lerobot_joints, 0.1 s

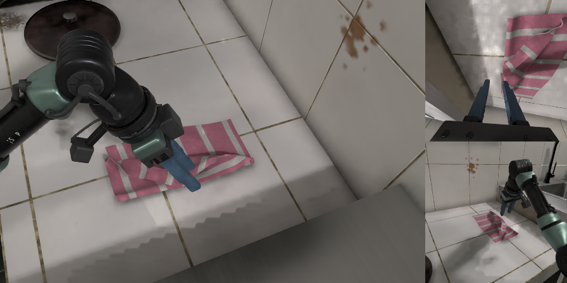R joints 14 33 -8 96 -5 -101 -2, 602 -115 57, 43 -21 -88, 15 98 -16, 29. Torso joints 526. Camera 487 -367 559, 28 49 -83, 92 -39 9
{"j1.pos": 14.3, "j2.pos": 32.6, "j3.pos": -8.0, "j4.pos": 95.7, "j5.pos": -5.1, "j6.pos": -100.7, "j7.pos": -2.3, "grip.pos": 36, "t1.pos": 525.9}

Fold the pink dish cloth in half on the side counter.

{"j1.pos": 11.9, "j2.pos": 35.7, "j3.pos": -6.6, "j4.pos": 90.6, "j5.pos": -7.4, "j6.pos": -101.8, "j7.pos": 6.5, "grip.pos": 36, "t1.pos": 525.9}
